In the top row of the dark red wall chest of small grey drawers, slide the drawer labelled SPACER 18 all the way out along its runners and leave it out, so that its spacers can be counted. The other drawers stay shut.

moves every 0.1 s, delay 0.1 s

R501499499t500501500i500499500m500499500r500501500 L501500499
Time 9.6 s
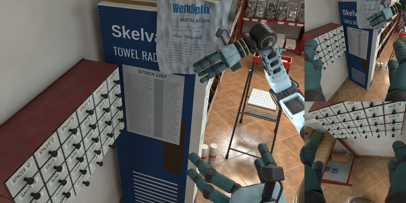C536 R537620449414550489511538592112t519434631i519566631m481566631r481434631e624657466 L533599334479512597598505520112t519566631i519434631m481434631r481566631e521661256

R496501498501500500500t500512500i500488500m500488500r500512500
R488503495502501499500
R474507491504502499500t500511500i500489500m500489500r500511500
R459512487505504498500t500510499i500490499m500490499r500510499
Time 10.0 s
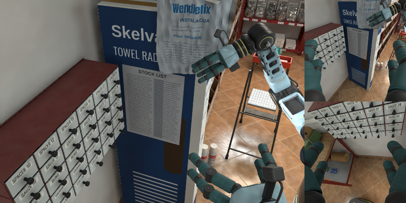C536 R535621449414551490511537592095t519445631i519556632m481556632r481444632e623656466 L533599334479512597598505520112t519566631i519434631m481434631r481566631e521661256

R445516484507505497500t500511500i500490500m500490500r500510500
R436519481508506496500t500511500i500489500m500489500r500511500
R431520480510506496500t500512500i500489500m500489500r500511500
R430521479510506497500t500512500i500489500m500489500r500511500
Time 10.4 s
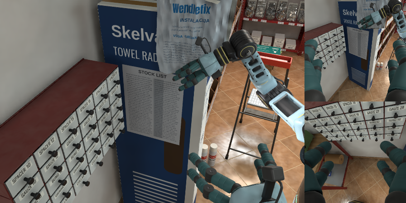C536 R518626445416554498517530594072t519457631i519545631m481545631r481455631e611655465 L533599334479512597598504520112t519566631i519434631m481434631r481566631e521661256

R429522480510506497500t500510500i500489500m500489500r500511500
R429523481510506497500t500505500i500496500m500496500r500504500
R429525484510506497500t500502500i500495500m500495500r500505500
R429527486511506497500t500503499i500496499m500496499r500504499
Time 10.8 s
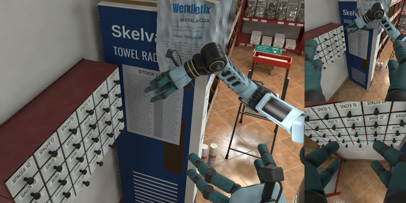C536 R496633440419558508524520595051t519468631i519535631m481535631r481465631e593654460 L533599334479512597598504520112t519566631i519434631m481434631r481566631e521661256

R430529488511507497500t500507498i500489498m500489498r500511498
R430530491511507497500t500503499i500496499m500496499r500504499
R436529493510506497500t500498500i500500501m500500501r500500501
R444527496509505498500t500496501i500503501m500503501r500497501
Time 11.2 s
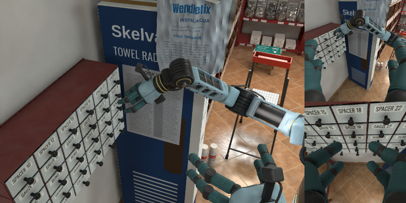C536 R474642437423560520531508595040t519472630i519528630m481528630r481472630e578652450 L533599334479512597598504520112t519566631i519434631m481434631r481566631e521661256

R457522499507504499500
R470517500505503499500
R482511501503502500500i500501500m500501500r500499500
hold
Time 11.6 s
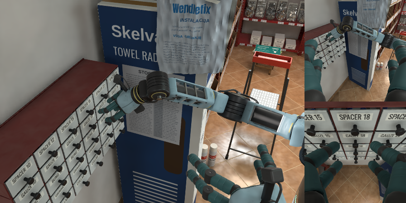C536 R460649436425561527535501594046t519469631i519531631m481531631r481469631e568649440 L533599334479512597598504520112t519566631i519434631m481434631r481566631e521661256

hold
R500501501
hold
hold
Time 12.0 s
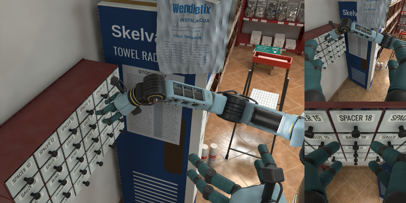C536 R458650436425560528536500593046t519469631i519531631m481531631r481469631e567649438 L533599334479512597598504520112t519566631i519434631m481434631r481566631e521661256

hold
L502499500
R502499500
R503499500
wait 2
R502499501
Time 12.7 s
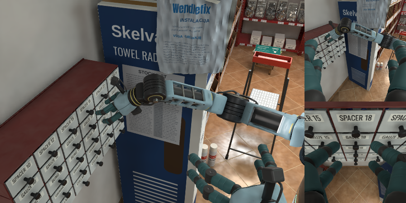C536 R459650436425560528536500593046t519469631i519531631m481531631r481469631e567649438 L533599334479512597598504520112t519566631i519434631m481434631r481566631e521661256

hold
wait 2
R494505503t500505500i500495500m500495500r500505500
R487511506
R479517509i500495500m500495500r500505500
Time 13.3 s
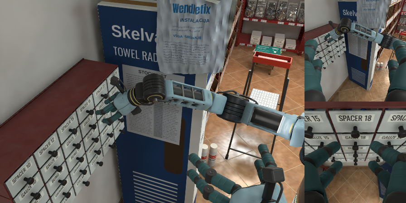C536 R458650437425560528536500593043t519471631i519530631m481530631r481470631e567649438 L533599334479512597598504520112t519566631i519434631m481434631r481566631e521661256

R475520511t500503500i500495499m500495499r500505499
R476520510t500509498i500486496m500486496r500514496
R479518509t500504500i500494499m500494499r500506499
R486512507t500512496i500481494m500481494r500519494
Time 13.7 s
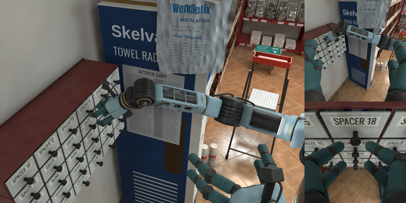C536 R449657440426561528536500593024t519479630i519519629m481519629r481481629e563648431 L533599334479512597598504520112t519566631i519434631m481434631r481566631e521661256

R492507505t500507501i500495502m500495502r500505502
R497503503t500505501i500497501m500497501r500503501
Rt500508497i500485494m500489495r500511495
Rt500519490i500469481m500473483r500527483
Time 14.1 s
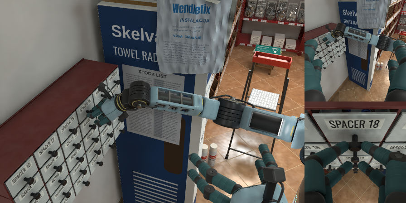C536 R447659441425560528536500593017t519483631i519516631m481513630r481487630e561648429 L533599334479512597598505520112t519566631i519434631m481434631r481566631e521661256

Rt500523486i500463474m500468477r500532477
R501500500m500475482r500525482
Rt500526487i500462474m500473481r500527481
R502499499
R506499498
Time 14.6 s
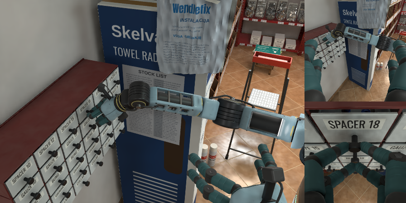C536 R446659441425560528536500593013t519485629i519514629m481505626r481495626e561647429 L533599334479512597598504520112t519566631i519434631m481434631r481566631e521661256

R512500496
R521500492e511516518
R530500489e515521523
R538500486e518522526
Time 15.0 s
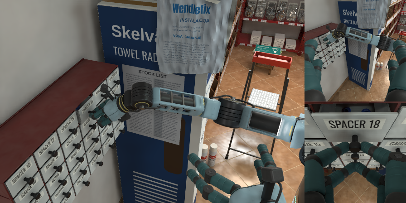C536 R450659440425560529536500593013t519485629i519514629m481505626r481495626e563649432 L533599334479512597598504520112t519566631i519434631m481434631r481566631e521661256

R543500484
R545500483
R546500482
R542500484500500499500
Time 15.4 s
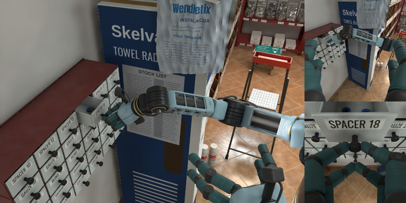C536 R462659435425559529536500593013t519485629i519514629m481505626r481495626e569656441 L533599334480512597598504520112t519566631i519434631m481434631r481566631e521661256

R537500486
R529500489
R522500491
R516500494
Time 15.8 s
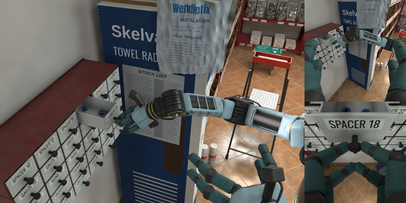C536 R473659431425560529536500593013t519485629i519514629m481505626r481495626e575659446 L533599334480512597598504520112t519566631i519434631m481434631r481566631e521661256

R511500496
R507500497
hold
hold
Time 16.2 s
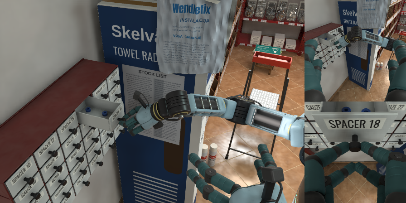C536 R476659430425560529536500593013t519485629i519514629m481505626r481495626e577660448 L533599334479512597598504520112t519566631i519434631m481434631r481566631e521661256

hold
R502499499
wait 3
Rt500521489i500466478m500476484r500524484
Rt500509496i500484493m500489494r500511494
Rt500499500i500501500m500501500r500499500
Rt500498500i500502500m500503500r500497500
R503499499t499500500i500500499m500502500r500498500
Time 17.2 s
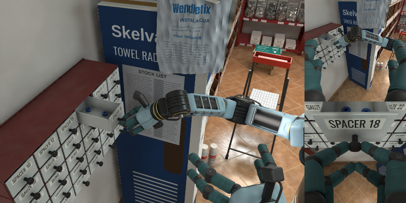C536 R476659430426560529536500593017t519484629i519516630m481506627r481494627e577660448 L533599334479512597598504520112t519566631i519434631m481434631r481566631e521661256

R506497498t500498500i500501500m500503500r500497500
R512493496t500492500i500506500m500511501r500489501
R520487493t500483501i500516501m500520503r500480503
R528481490t500488502m500520504r500480504
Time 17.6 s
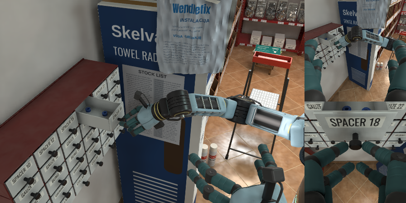C536 R477659429426560529536500593022t519481629i519519630m481510627r481490627e577660448 L533599334479512597598504520112t519566631i519434631m481434631r481566631e521661256

R534476488t500493501i500510501m500515503r500485503
R537474487
R535475488t500499500m500504501r500496501
R530479489
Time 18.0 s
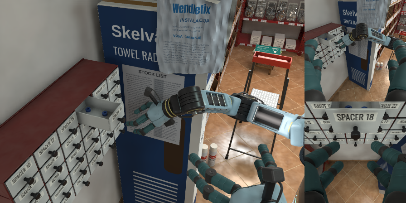C536 R486652426425560529536500593047t519469631i519532631m481529630r481471630e579658450 L533599334479512597598504520112t519566631i519434631m481434631r481566631e521661256

R521485492m500502500r500498500
Rm500501500r500499500
R506496498
hold
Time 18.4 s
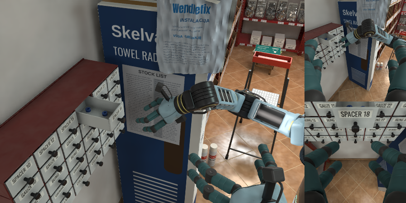C536 R493647423425560529536500593048t519468631i519532631m481532631r481468631e580656452 L533599334479512597598504520112t519566631i519434631m481434631r481566631e521661256

R502499500
hold
hold
hold
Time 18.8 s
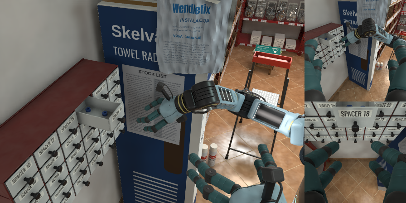C536 R494647423426560529536500593048t519468631i519532631m481532631r481468631e580656452 L533599334479512597598504520112t519566631i519434631m481434631r481566631e521661256

hold
hold
hold
hold
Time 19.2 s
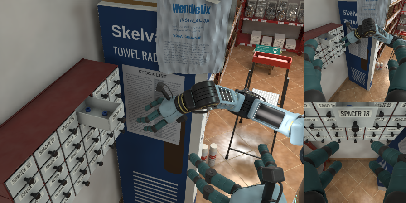C536 R494647423426560529536500593048t519468631i519532631m481532631r481468631e580656452 L533599334479512597598504520112t519566631i519434631m481434631r481566631e521661256

done
